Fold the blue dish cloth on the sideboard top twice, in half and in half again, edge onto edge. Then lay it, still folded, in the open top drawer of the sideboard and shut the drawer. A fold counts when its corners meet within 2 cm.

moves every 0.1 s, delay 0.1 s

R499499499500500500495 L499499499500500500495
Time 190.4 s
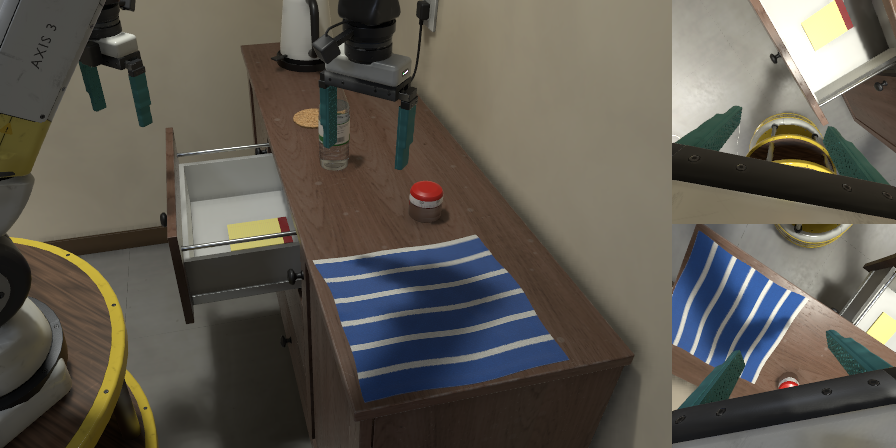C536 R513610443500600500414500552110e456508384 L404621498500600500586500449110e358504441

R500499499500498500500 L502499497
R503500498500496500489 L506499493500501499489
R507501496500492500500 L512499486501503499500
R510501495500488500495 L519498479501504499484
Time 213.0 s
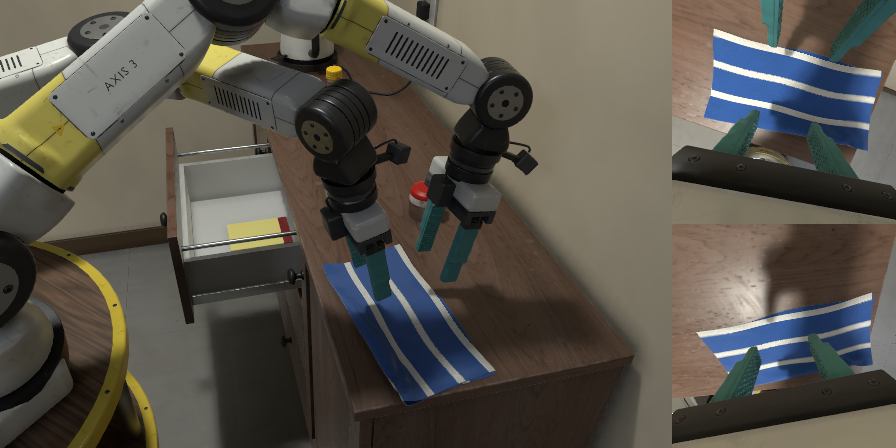C536 R539649419480598492538500407064e472544415 L517649411519598508538500407065e426578447

R492534494 L506535500
R494527497 L503525501e504519497
R496518498 L501518500
R497511498 L500511500
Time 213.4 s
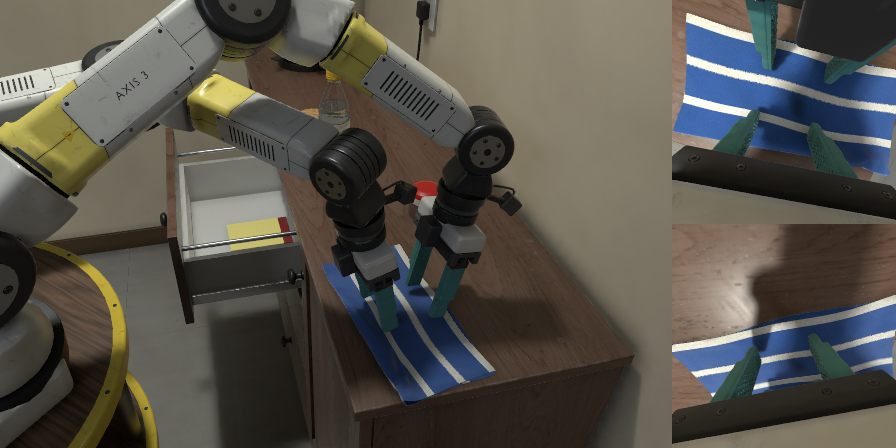C536 R536661417480598492538500407064e474549417 L519661411519598508538500407065e428585445

R498506499 L500506500
L499502500
L499501500
hold
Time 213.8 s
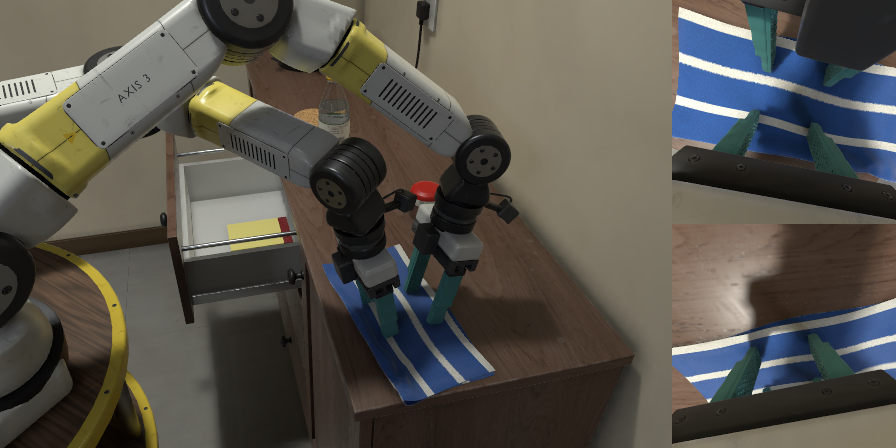C536 R536663417480598492538500407064e474549417 L519663411519598508538500407065e428586445

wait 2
L499502500
R498502500
L499503500
R499502500500500500496 L499503500501500500495
hold
R500502500500500500490 L498504500500500500490
R499501500500500500490 L498503500500500500490
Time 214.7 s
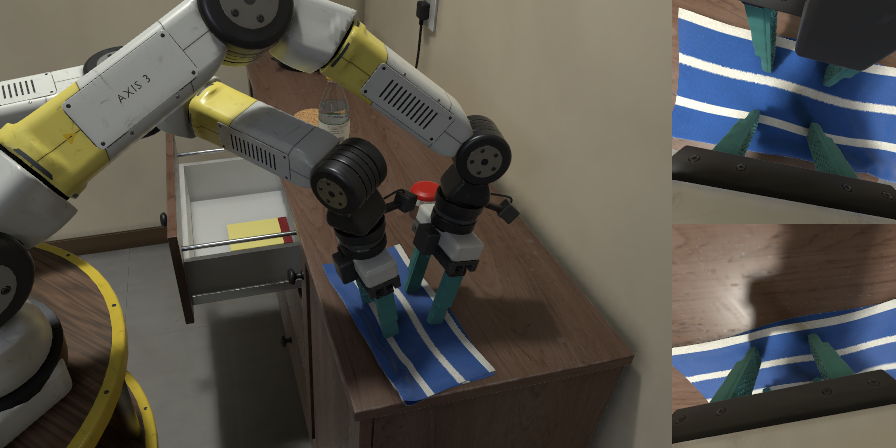C536 R536663417480598492538500407064e475550417 L520663411519598508538500407058e428586445

L499503500501500500497
R498502500500500500497 L498504500
R499502500500500500490 L497504500500500500492
R498501500500500500490 L498503500
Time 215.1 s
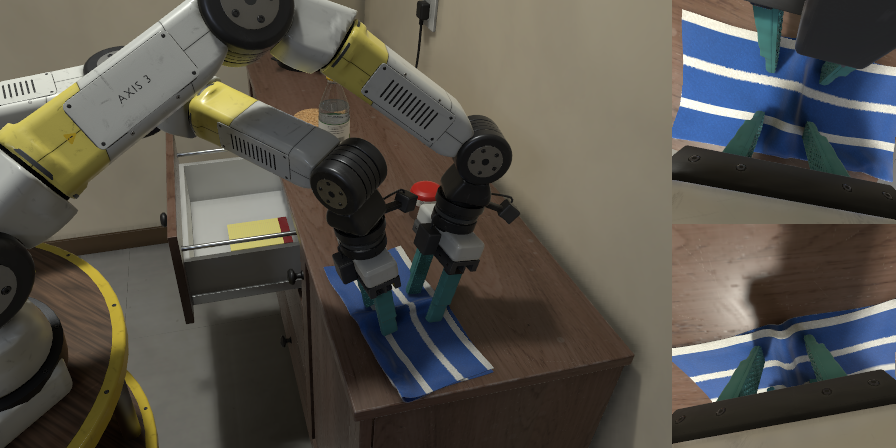C536 R536663417480598492538500407055e475550417 L520663411519598508538500407046e428586445

R498501500500500500490 L499503500501500500493
L498504500
L497504500500500500492
L498504500
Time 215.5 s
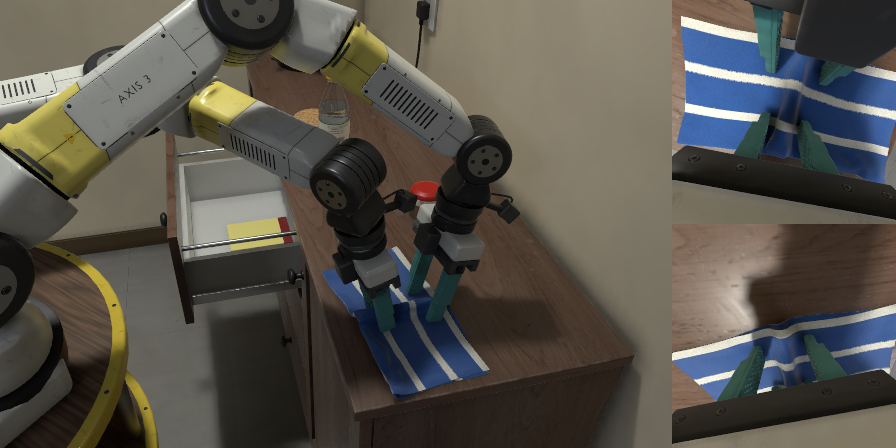C536 R536663417480598492538500407055e475550417 L520663411520598508538500407032e428586445

L498503500500500501493
R498502500500500500490
R499501500500500500490 L497504500500500500492
R498501500500500500490 L498504500
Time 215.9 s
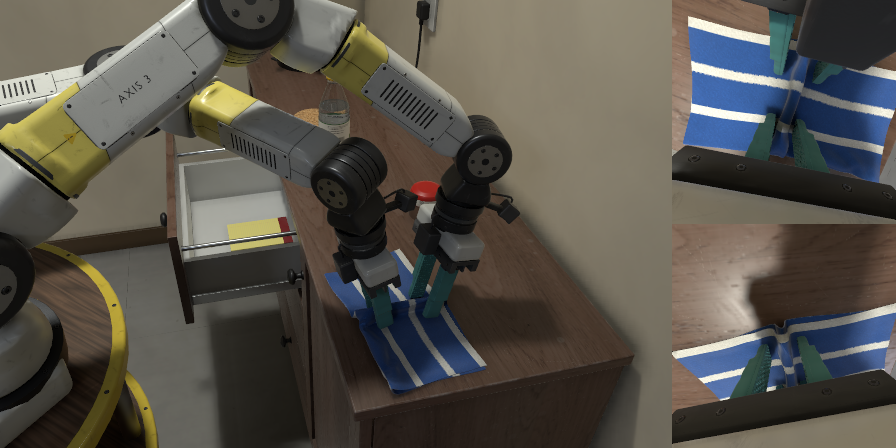C536 R536663417480598492538500407035e475550417 L520663411519598508538500407018e428586445

R498501499500500500490 L499503500501500500492
R498502499500500500490 L498503500
R499502500500500500490 L497504499500500500494
R498502500500500500492 L498504500500500500495
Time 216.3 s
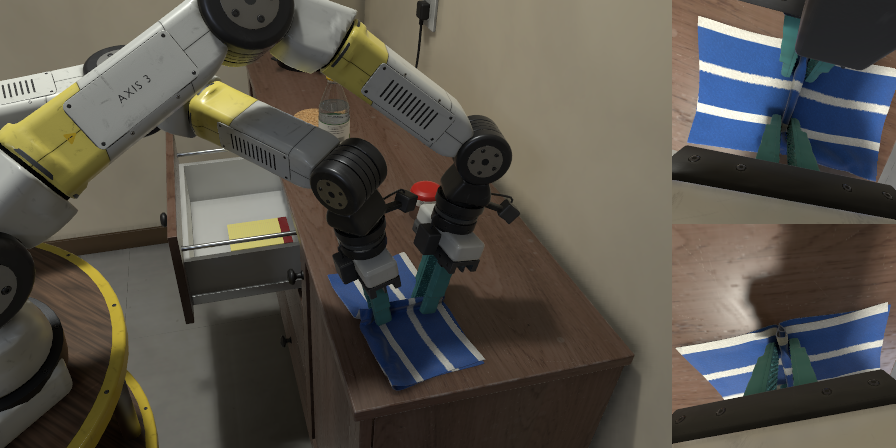C536 R536663417481598492538500407016e475550417 L520663411519598508538500407005e428586445

R497502499500500500492
L498503500
hold
L498504500
hold
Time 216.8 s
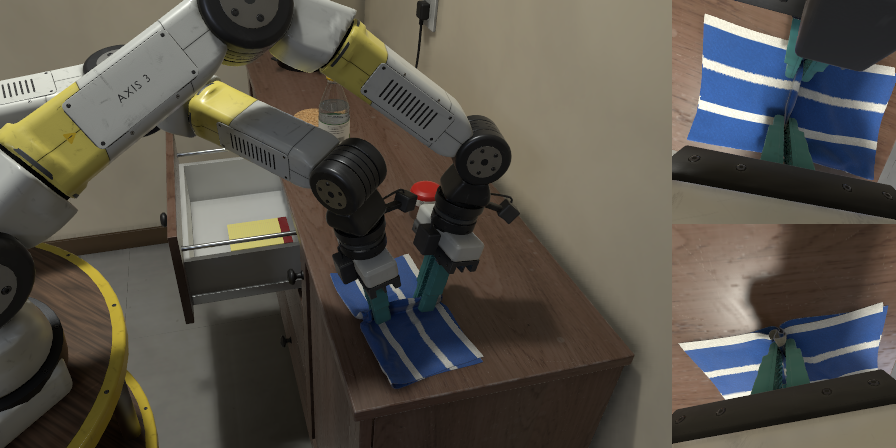C536 R536663417481598492538500407008e474549417 L520663411520598508538500407005e428586445

hold
hold
hold
hold
hold
hold
L498503500
hold
hold
hold
L498504500
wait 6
R498502500499500500505
hold
R498502500500500501513
hold
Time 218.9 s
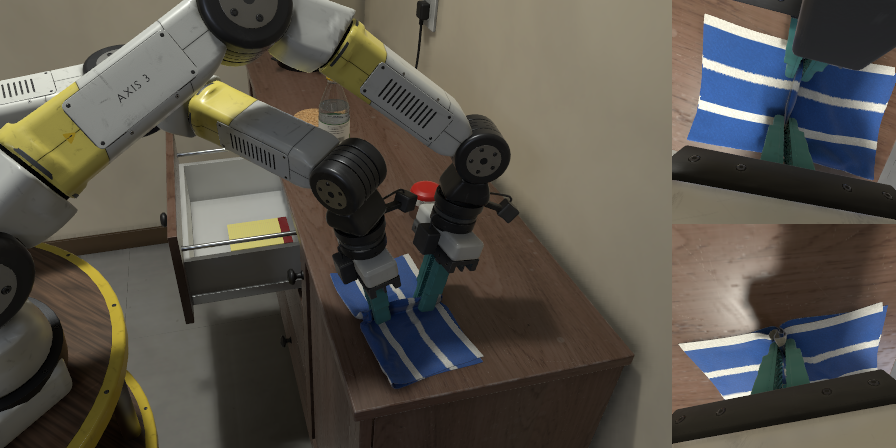C536 R536663417481598492538500407015e475550417 L520663411520598508538500407005e428586445

R498502499500500500513
R498502500
R499502500500500500508
R498502500
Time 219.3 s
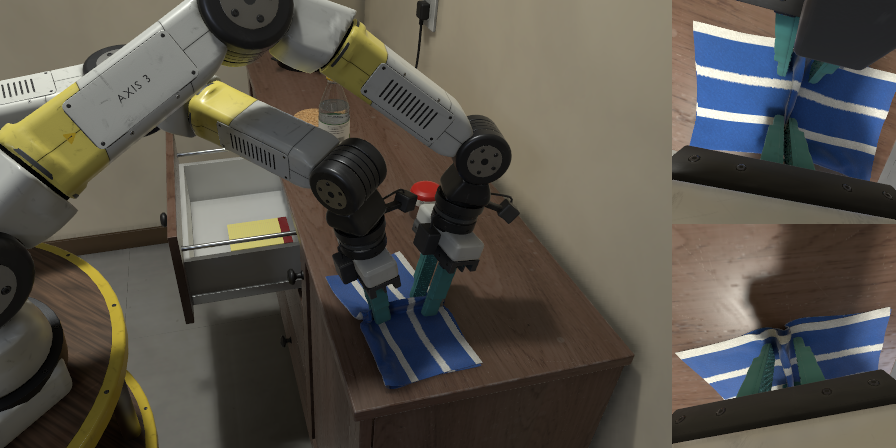C536 R536663417480598492538500407035e475550417 L520663411520598508538500407005e428586445

R498502500500500500508
hold
R499502500500500500508
R498502499
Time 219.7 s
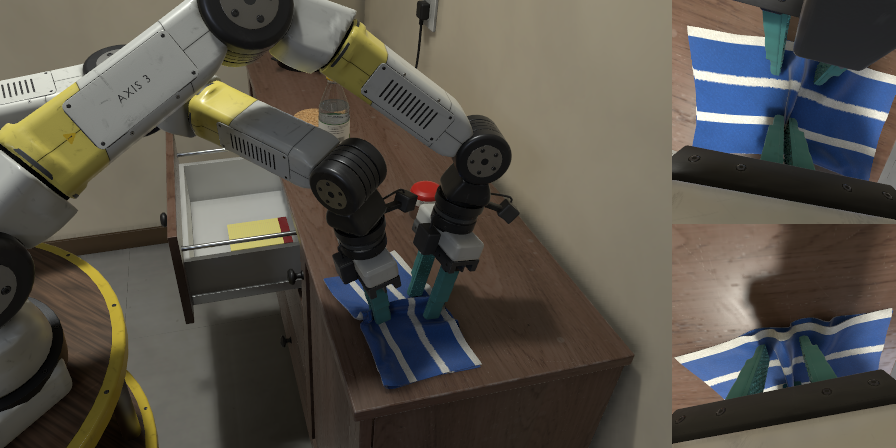C536 R536663417480598492538500407050e475550417 L520663411520598508538500407005e428586445

R499501499500500500508
R500502500
R500502500500500500508
R499501500
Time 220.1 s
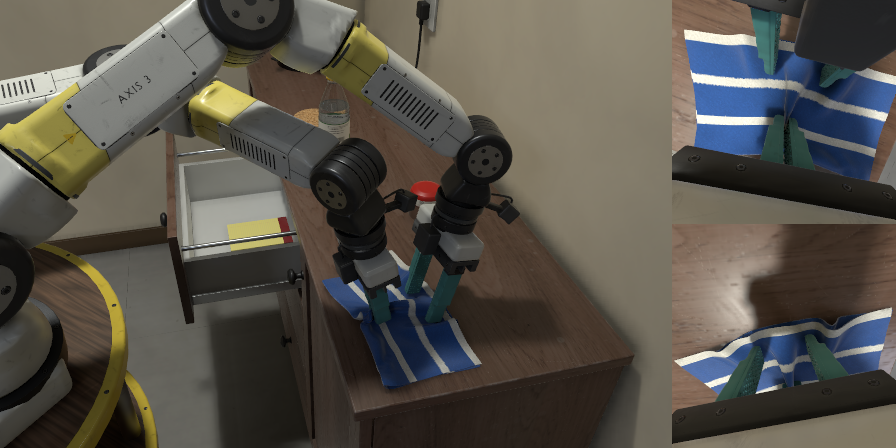C536 R536663417480598492538500407064e475550417 L520663411520598508538500407005e428586445

hold
R499502499
R499502500500500499496
hold
R499502500500500500490
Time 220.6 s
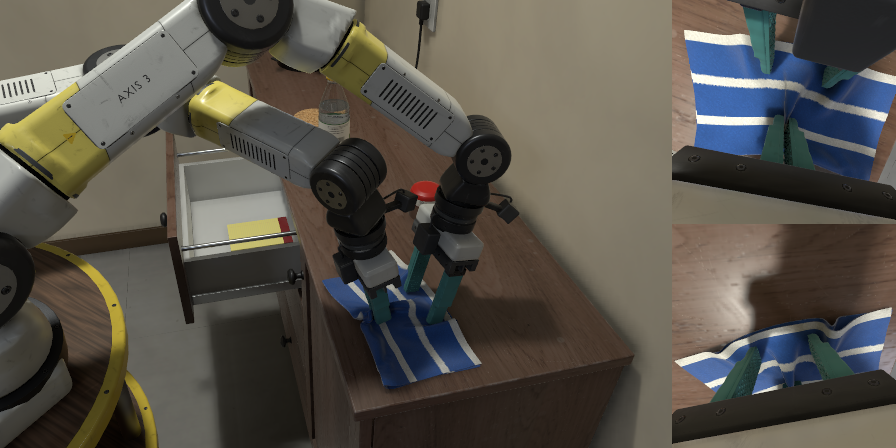C536 R536663417480598492538500407064e474550417 L520663411520598508538500407005e428586445

R499502500500500500490
hold
R499503500
R499502500500500500490
R498502499500500500490
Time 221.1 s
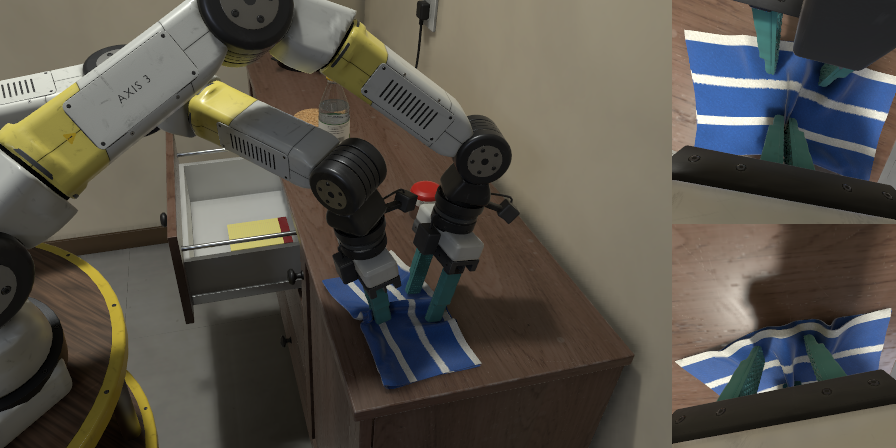C536 R536663417480598492538500407054e475550417 L520663411520598508538500407005e428586445

R498502499500500500490
R499502500500500500490
R499502500500500500490
R498502500500500500490
R498502500500500500490
R499503500
hold
R498502500
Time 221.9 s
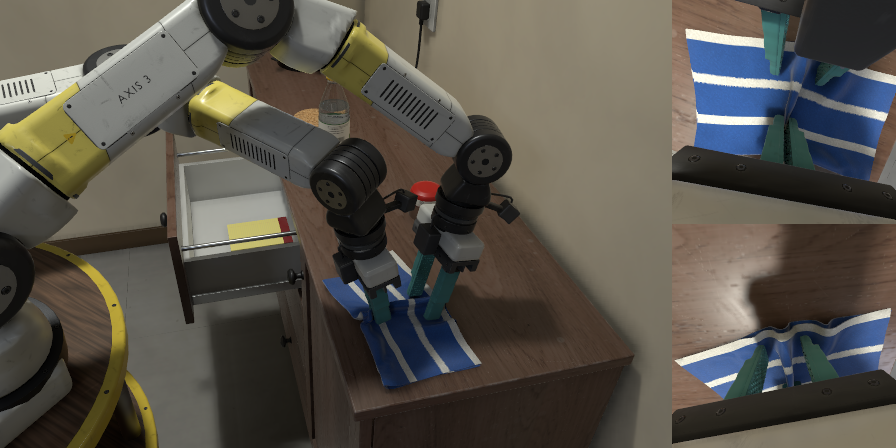C536 R536663417480598492538500407045e475550417 L520663411520598508538500407005e428586445

hold
R498502500500500500490
R498502500500500500490
R498502499500500500490
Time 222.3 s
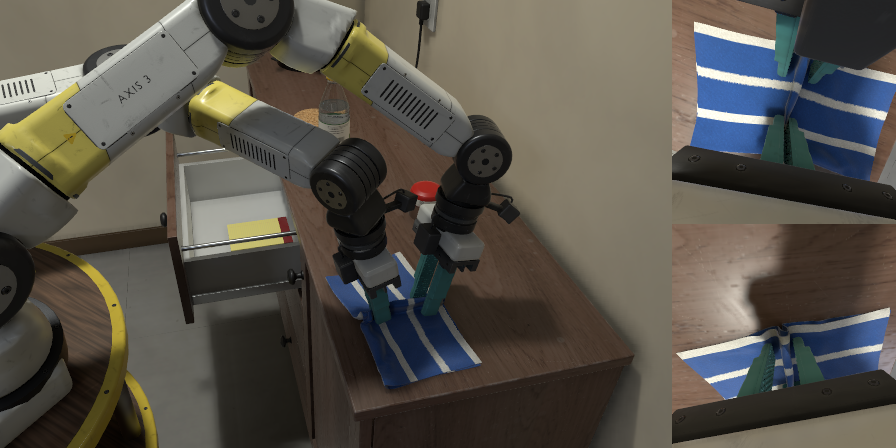C536 R536663417480598492538500407026e475550417 L520663411520598508538500407005e428586445

R497502499500500500490
R497502500500500500492
R497502500500500500492
hold
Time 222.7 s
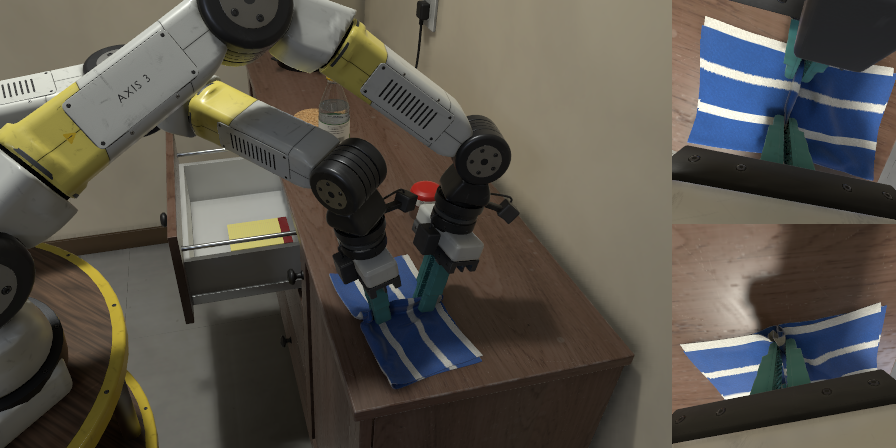C536 R536663417481598492538500407008e474549417 L520663411520598508538500407005e428586445

hold
hold
hold
R498502499
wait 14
R498502500500500501506
R499502500
R499502500500500500513
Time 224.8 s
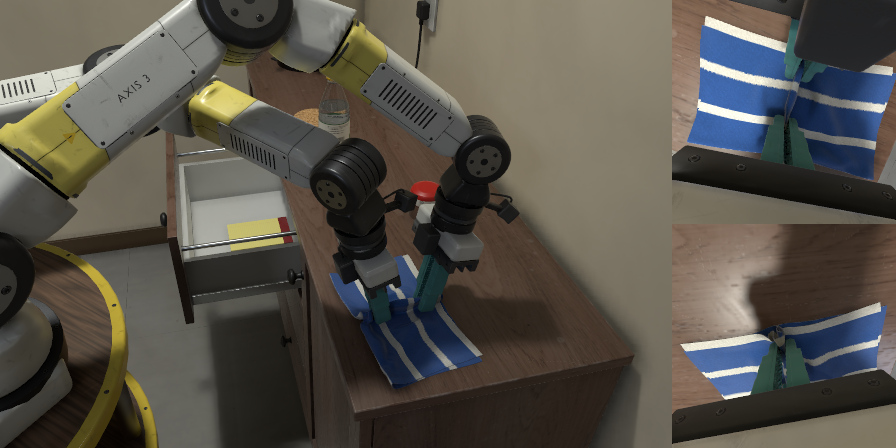C536 R536663417480598492538500407008e475550417 L520663411520598508538500407005e428586445

R498502500
R498502499500500500517
R498502499
R498502499499500500507
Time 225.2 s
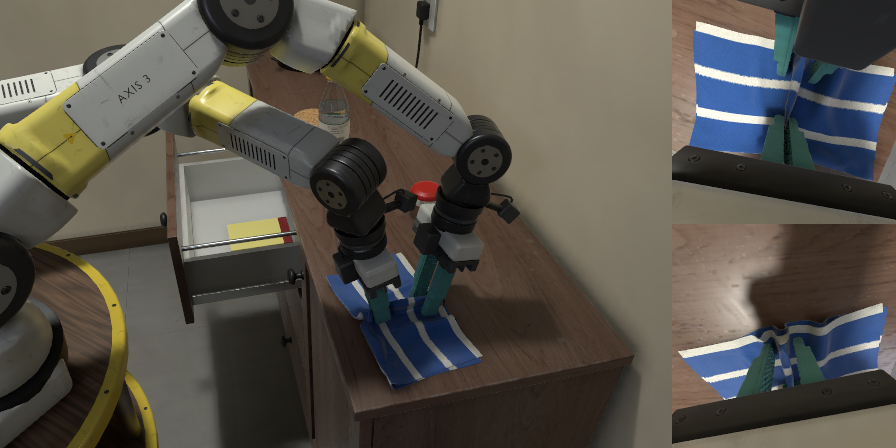C536 R536663417480598492538500407028e475550417 L520663411520598508538500407005e428586445

hold
R498502500500500500508
hold
R498502500500500500506
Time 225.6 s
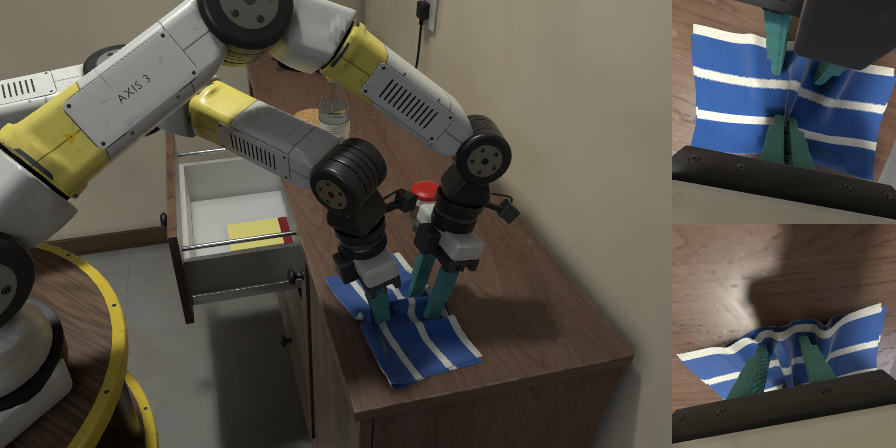C536 R536663417481598492538500407042e475550417 L520663411520598508538500407005e428586445

hold
R497502499
hold
hold
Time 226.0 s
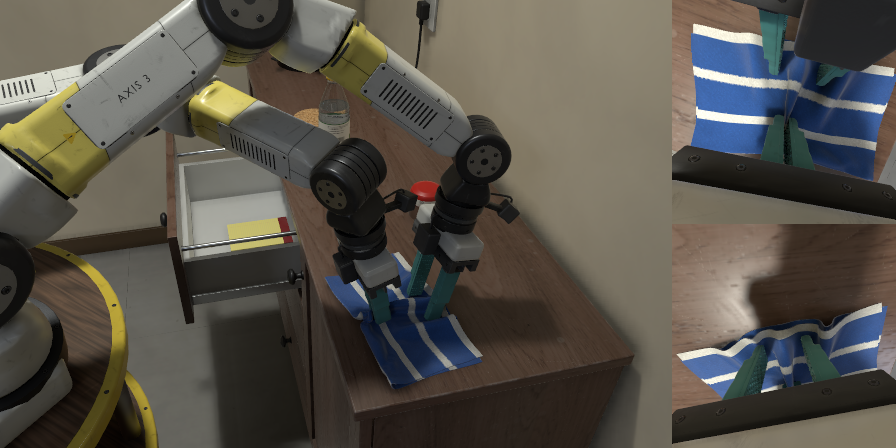C536 R536663417481598492538500407047e474549417 L520663411520598508538500407005e428586445

R498502500500500500496
hold
R499502500500499501490
R498503500500499501490
R498502500500500500500
hold
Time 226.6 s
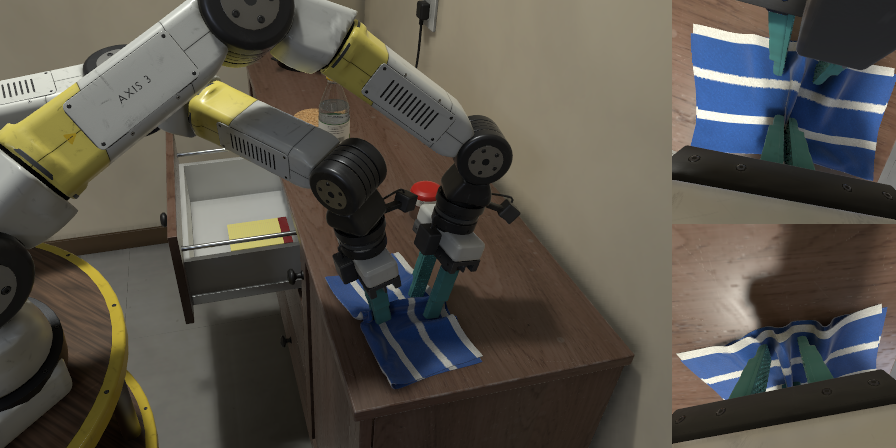C536 R536663417480598492538500408038e475550417 L520663411520598508538500407005e428586445

R498503500500500500495
hold
R497502500500500500490
R498502500500500500490
R499502500500500501493
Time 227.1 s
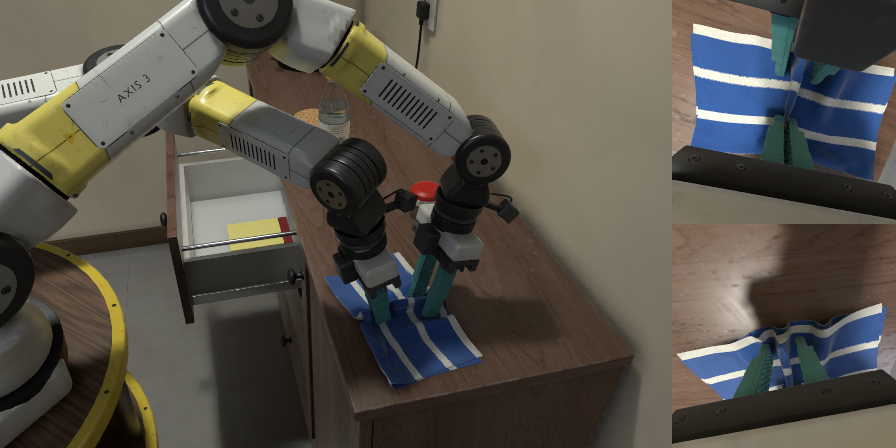C536 R536663417481598492538500408028e474550417 L520663411520598508538500407005e428586445

R498502499
R497503499500500500497
hold
R498502500500500500496
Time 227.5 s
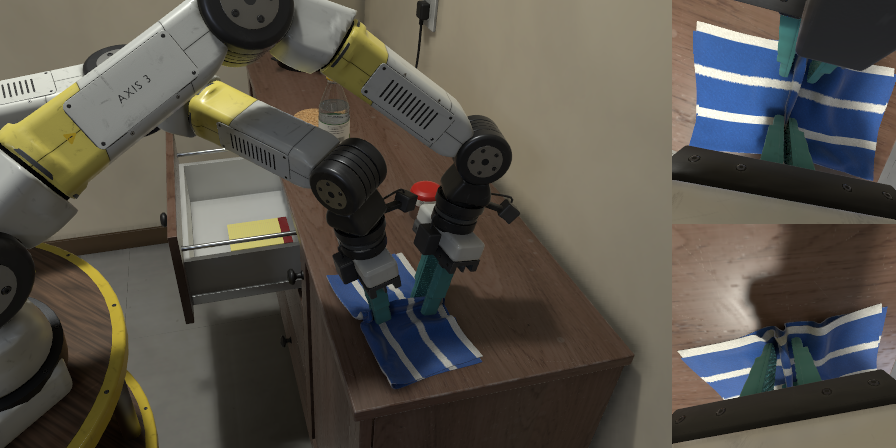C536 R536663417481598492538500408023e475550417 L520663411520598508538500407005e428586445

hold
R497502500
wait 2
R498502499500500500496
R498503500
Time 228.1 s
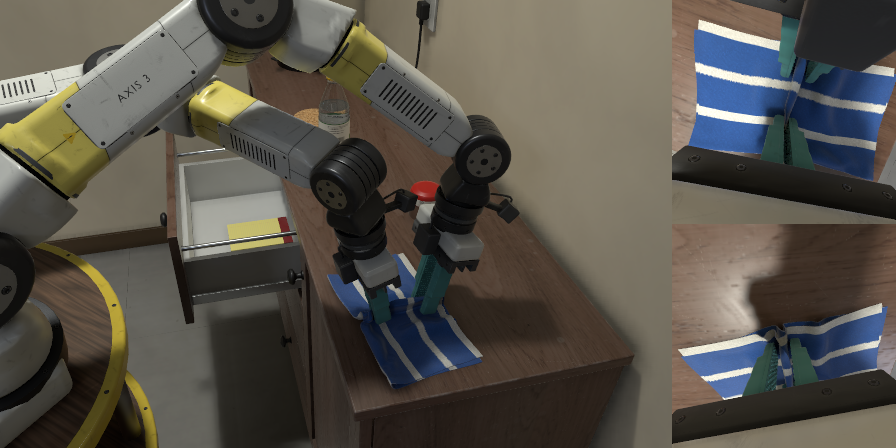C536 R536663417481598492538500407016e474549417 L520663411520598508538500407005e428586445

R498502500500500501496
hold
R498502499500500500494
R498503499500500500494
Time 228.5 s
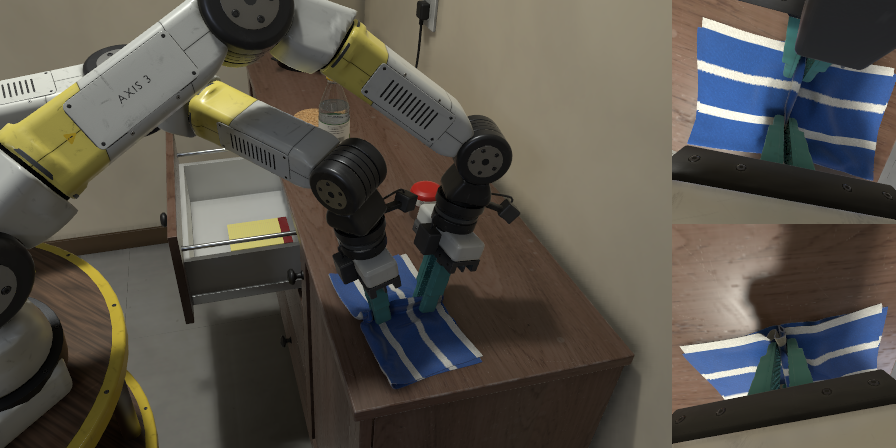C536 R537663417480598492538500407005e475550417 L520663411520598508538500407005e428586445

R498502500
R497502500
hold
R498502500
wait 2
R497502499
hold
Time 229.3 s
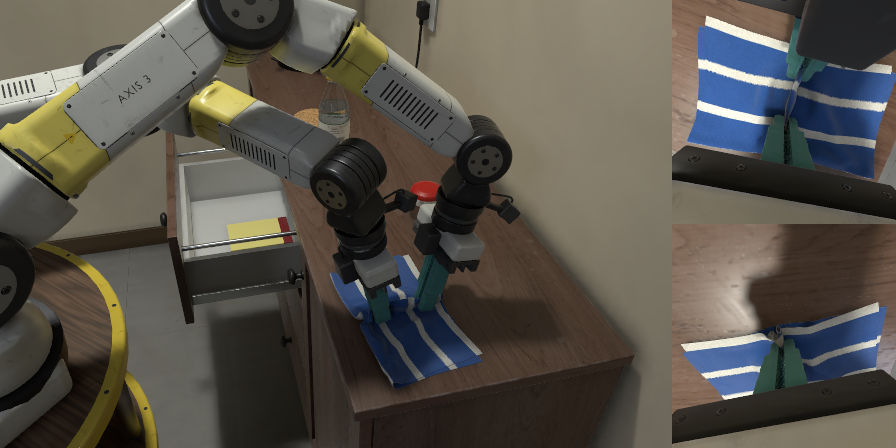C536 R536663417481598492538500407005e475550417 L520663411520598508538500407005e428586445

hold
R499499501500502500500 L499500503501502500500
R501495503502504499500 L501496506502504500500
R505488505504508498500 L505489511504508499500
R509481507506512498500 L508481514506512497500
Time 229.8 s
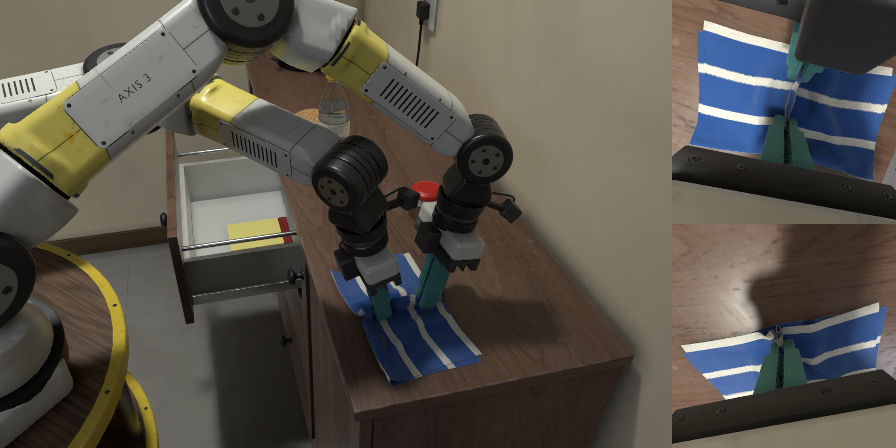C536 R538661419482598496531502405004e475548416 L521661414521597510531503405005e428584445

R512477509507514497500 L510476517507514496500
R514475510508516496500 L512474519508516497500
R514474510508517497500 L513473520508517497500e498492501
R513474509508517498500 L514474520508516497500
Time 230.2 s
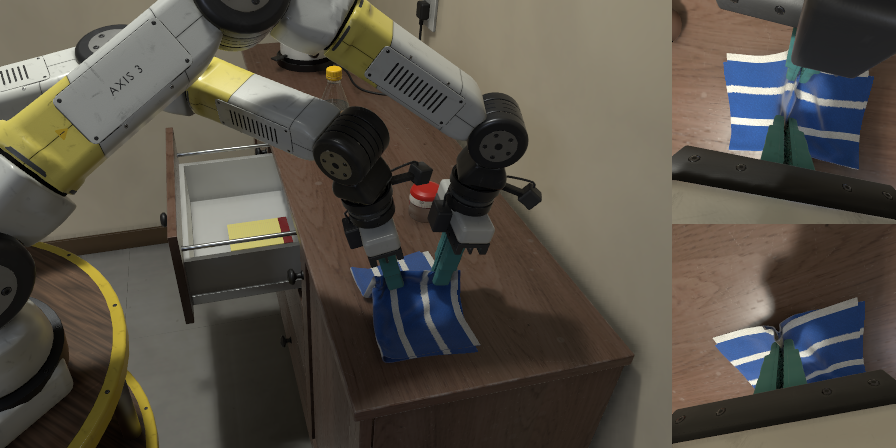C536 R544650423487598512509513401004e475542411 L527650422528595515508513401005e427578446

R512476509508517498500 L513476520508516498500
R512477509508517499500 L513477519508517499500
R511478509508516500500 L514478519509517500500
R510478510509516500500 L514479519509517501500
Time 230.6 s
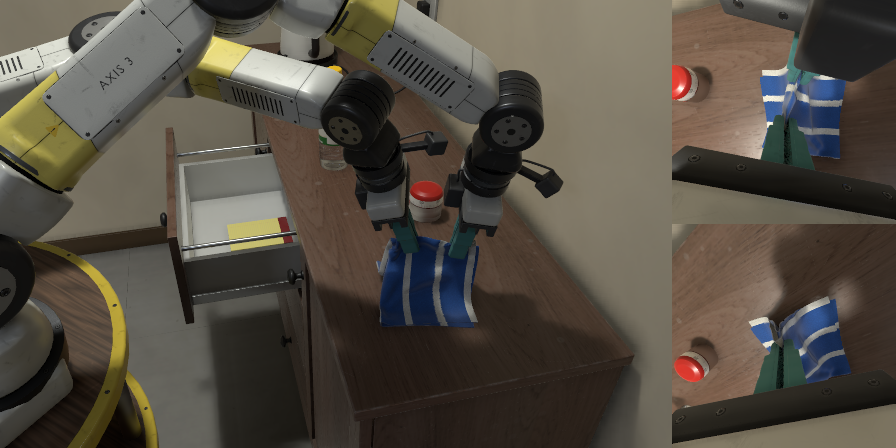C536 R550641427493596526483524404004e474537407 L534640431534592519483525405005e427574445

R510479509509517501500 L513479519508517501500
R510479508508517501500 L513479519508517500500e504500493
R509481507507516501500 L513481517508516500500e505502492
R506483506507514501500 L510485514507514501500
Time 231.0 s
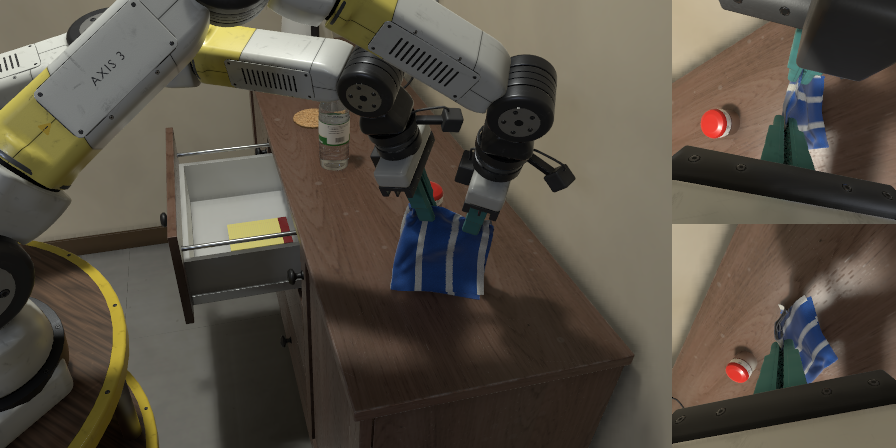C536 R555632431500592538460535416004e474533404 L540632440537590520460536416005e428573442

R502490500506511500500 L505491506506512500500
R497498494504508500500 L499498498505509500500
R491504486503505500500 L491504489
R485508479 L485508480501501500500
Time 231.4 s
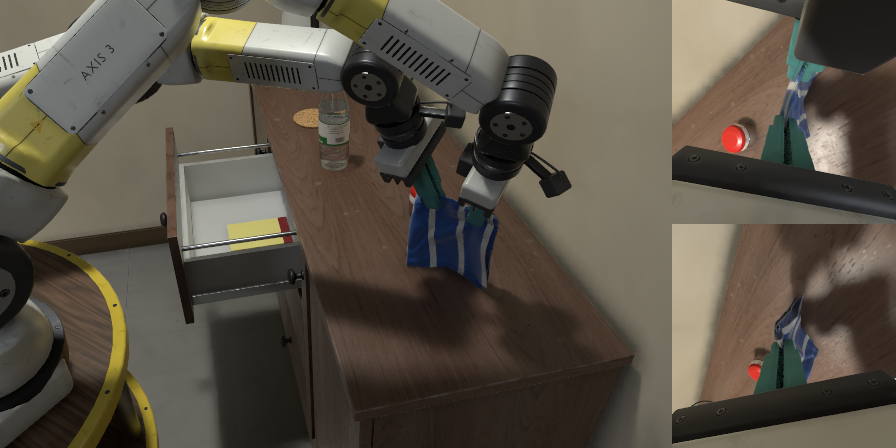C536 R554631429505589544449540424004e472529401 L541631439539589521449541424005e427571443

R481508474 L481509474e493499511
R479507471 L479508472500500499500e494499510
R479508469501500499500 L478508470501500499500e495498507
R478511469 L478510470e497499504
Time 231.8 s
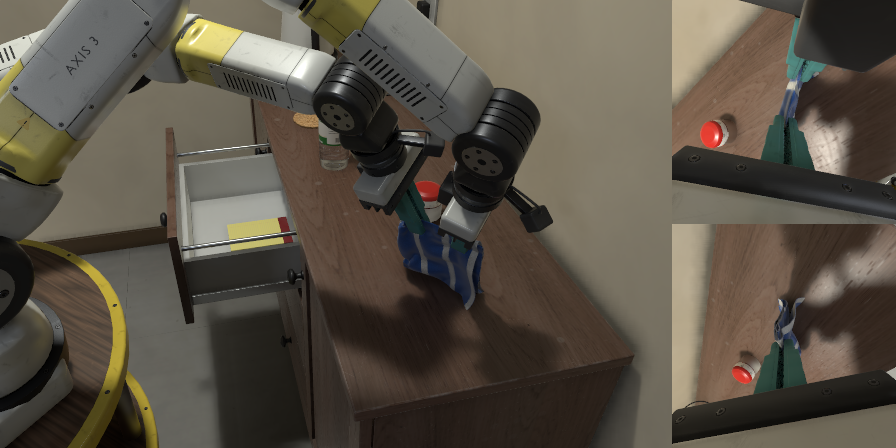C536 R546635416506589546449542425004e470524395 L532635427541589522449542425005e424569448

R479514471501500499500 L479515470501500499500e499501502
R481518473502500498500 L480519473502500499500e501503500
R482523476502500498500 L482523476502500499500e503506498
R484526478502500499500 L484527478502500498500e504510497
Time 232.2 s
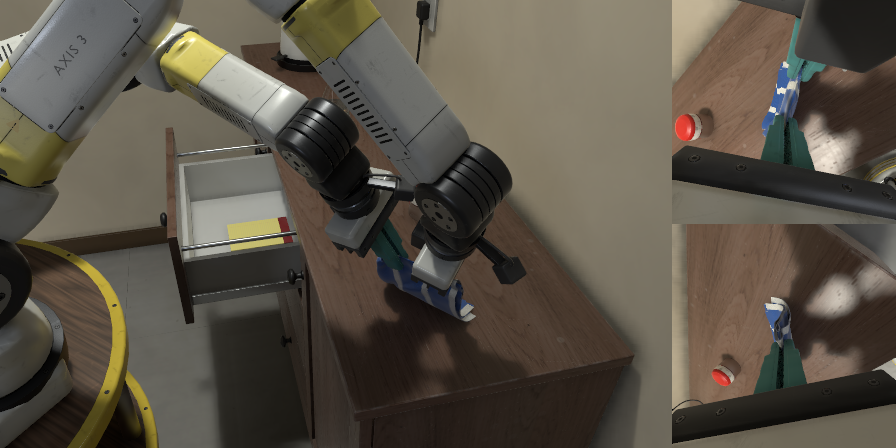C536 R538643404508587548450545426004e472522389 L524644415542587525450545426005e424570448

R486528481502500499500 L487529482502500498500e505512497
R488529484502500499500 L489528485502501499500e506513495
R491525487502500499500 L490524487502501499500e505513495
R493519490 L491520489
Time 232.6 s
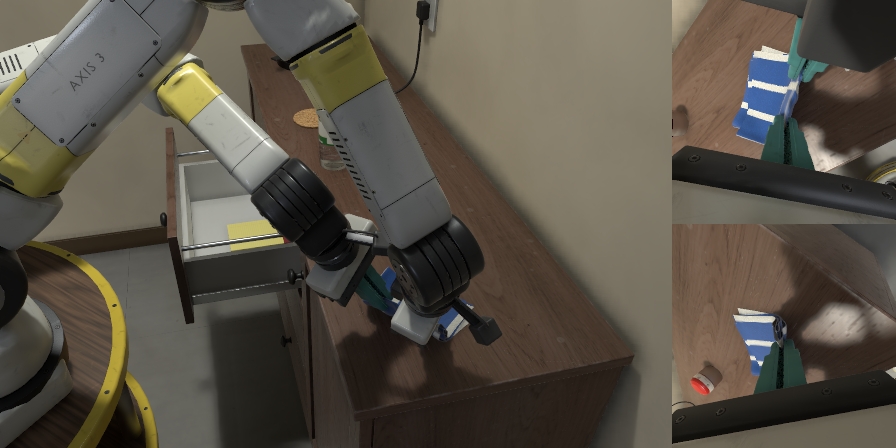C536 R533656397509586551450548428004e479527386 L519656408544585527450549428005e426575446

R494513493501500499500 L494513493501500500500
R495507495 L496508496
R497503497
L498500499
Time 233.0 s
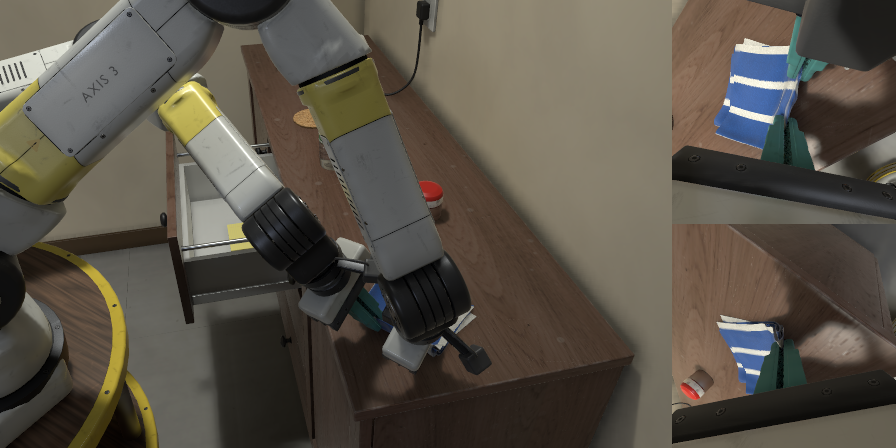C536 R532660395510585552451549428004e481530385 L518661406544585528450550429005e427577445

hold
hold
R499498500500500499508 L499499500500500499500
hold
hold
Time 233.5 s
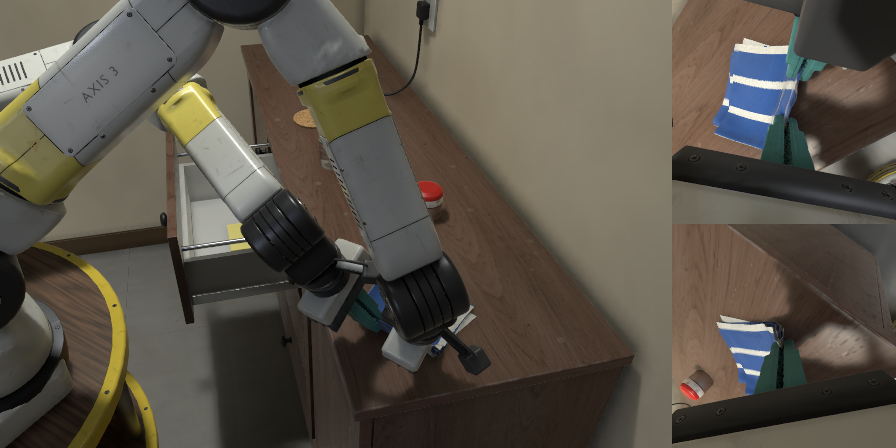C536 R532660395511585552451550428004e481530385 L518661406545585528451550429005e427577445

R499499499
hold
hold
R498499500500500500512
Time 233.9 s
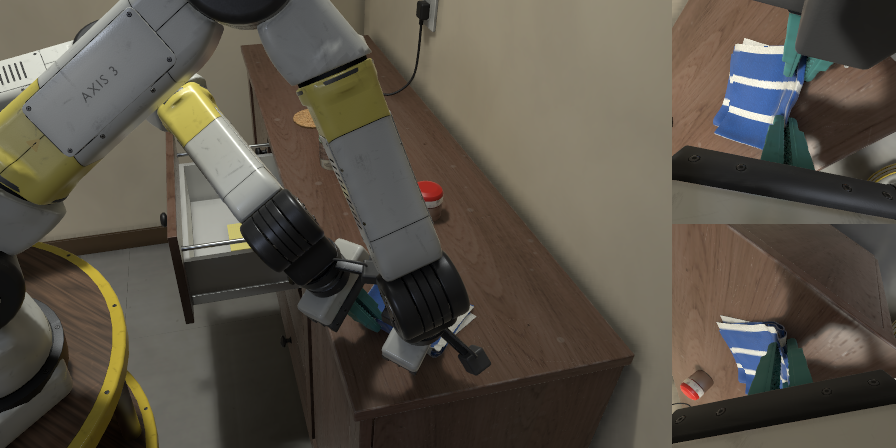C536 R532660395511585552451550428012e481530385 L518661406545585528451550429005e427577445

R498498500
R499498499500500500506
R499498498
R500497497
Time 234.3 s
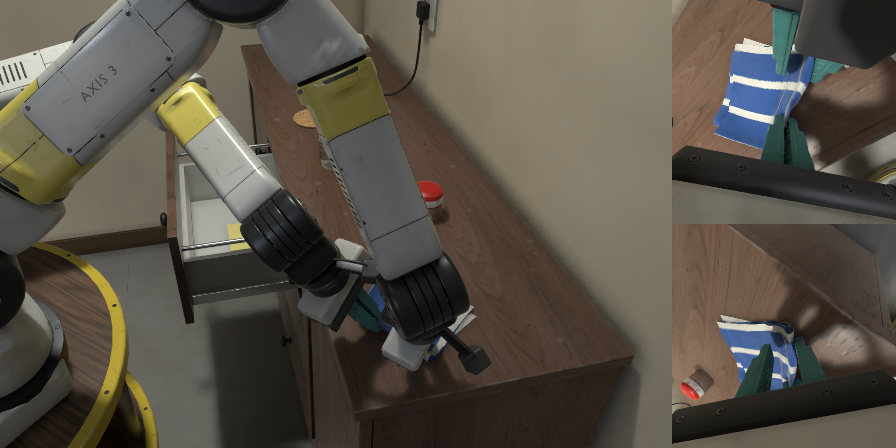C536 R532660395510585552451550428030e481529385 L518661406545585528451550429005e427577445

R503497495498500500500
R506497493497501500500
R508498492495501500500
R511498490493501499500
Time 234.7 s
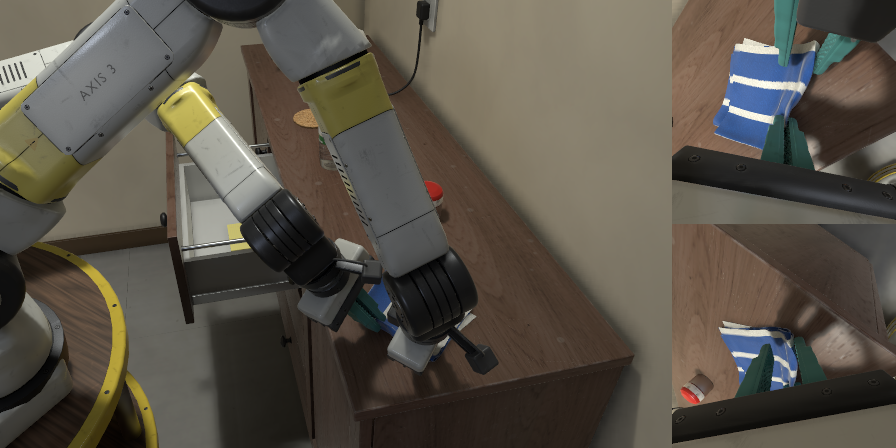C536 R534659392511587548450546427030e480529385 L518661406545585528451550429005e427577445

R512499490490502499500
R512499491488503499500
R510499494487504499500
R509499495487504499500
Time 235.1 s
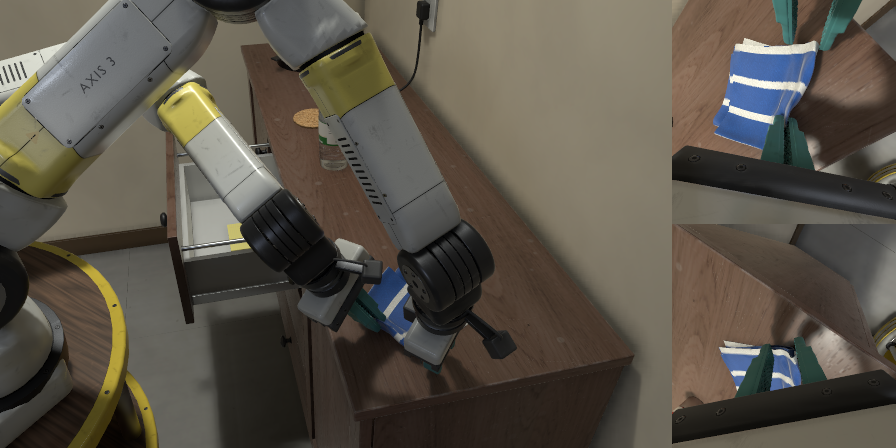C536 R540659388513594532447534422030e477529392 L518661406545585528451550429005e427577445

R506499496490502500500
R503499497494501500500
R501499499497501499500
R499499500
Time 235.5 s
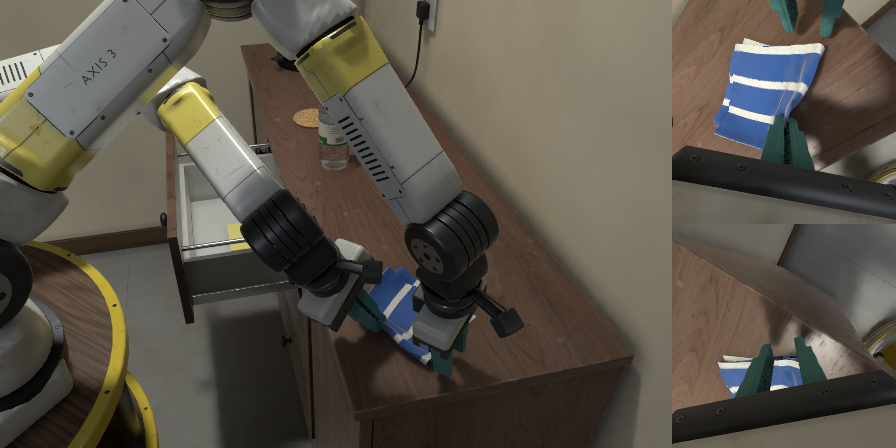C536 R542659387514597521446526420030e475531398 L518661406545585528451550429005e427577445

hold
hold
R499498499500499500500 L499498499500500500524
R499497499499498500500 L498498499
R499494500499495500500 L498497499
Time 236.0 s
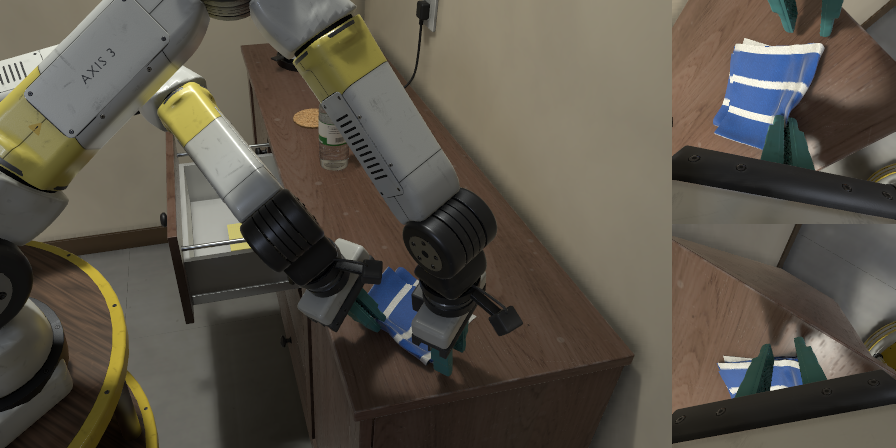C536 R542659387514597521446525420030e475531398 L518660406545585528451550429005e427577445

R498492500499493500500 L497496499
R498490500499491500500 L496495498
R498489500498490499500 L496494498
R500487501498488499500 L494490497
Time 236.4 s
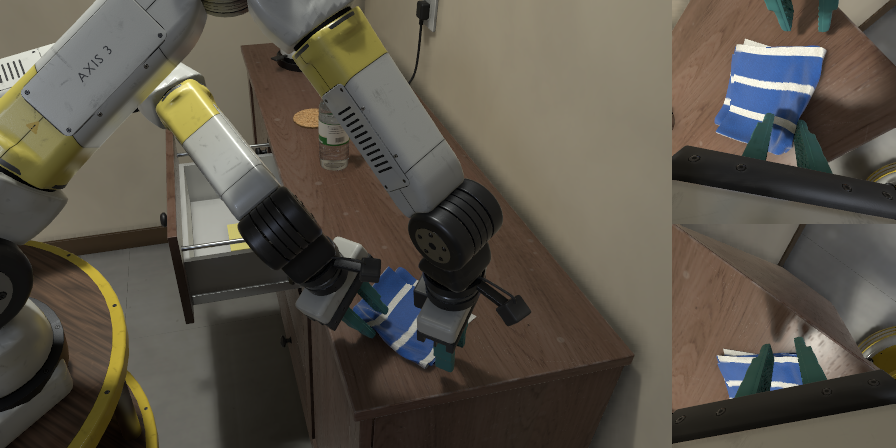C536 R542656387512597520456524413030e474529398 L517659405545585528451550429029e427575446

R500485503498486500500 L491485496
R499485507497484500500 L488481496500501501500e495491505
R498486510497483499500 L486480498500503503500
R496488514497482499500 L483481503499506505500
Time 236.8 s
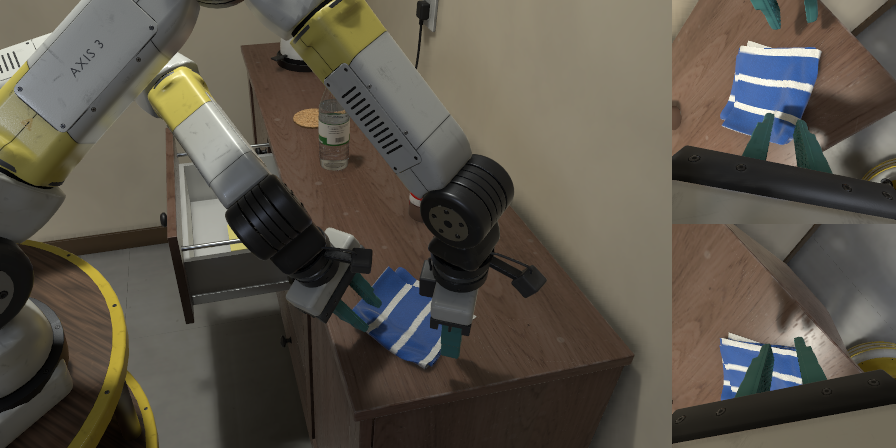C536 R542650390508598519477520405030e471527398 L513652404544585528449549429029e424570448

R493490517497482499500 L482482505499509506500
R491491520497482499500 L481485509499511508500
R490493521496481500500 L481487510498511509500e485495518
R490494522496481500500 L481487512498511509500e485497518
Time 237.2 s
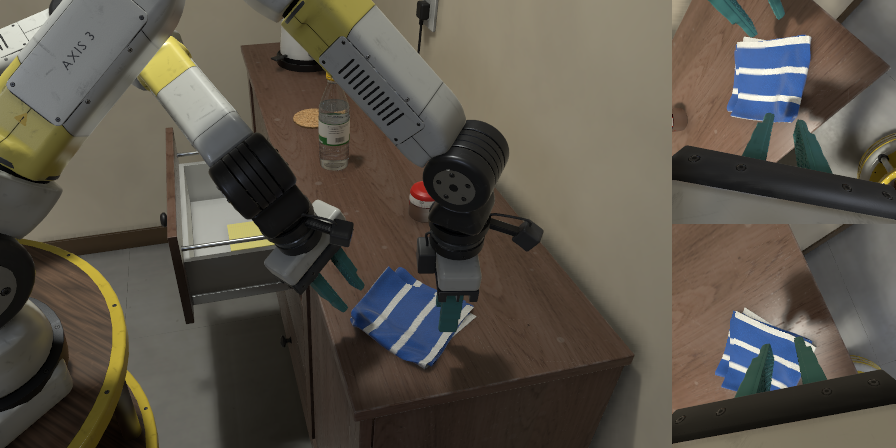C536 R540646398505599516505515401030e467525401 L505645407538590520435542437029e418565455

R490494522497482499500 L481488512498512509505e486497516
R489494521497482499500 L481489513498512510500e486497515
R488496520497482500500 L480490516498512510508e486499515
R487499520497482500500 L480493519498511509500e485501516
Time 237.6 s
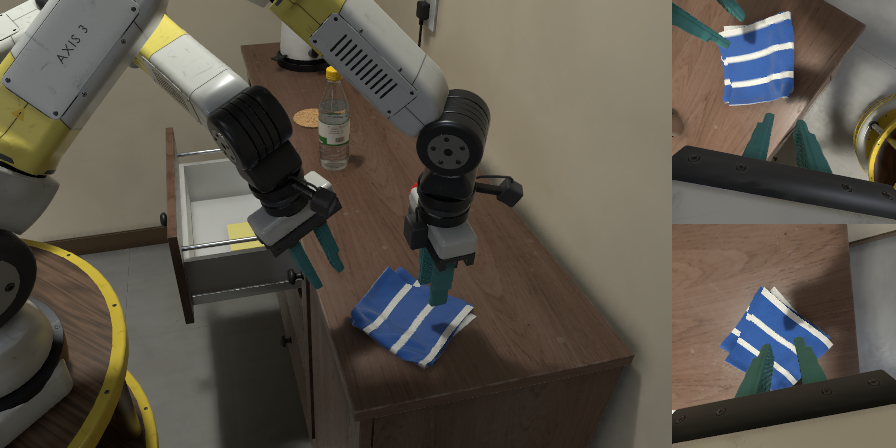C536 R535644407501599511533510406030e463524405 L497640413528595511419530449029e411563462

R486500520497481499497 L479497522499511509512e485503516
R486502519497481499500 L479498524499511509500e485504515
R485503519497482499500 L478499525498511509503e486505515
R485503519497482499500 L478500526498512509500e486506514
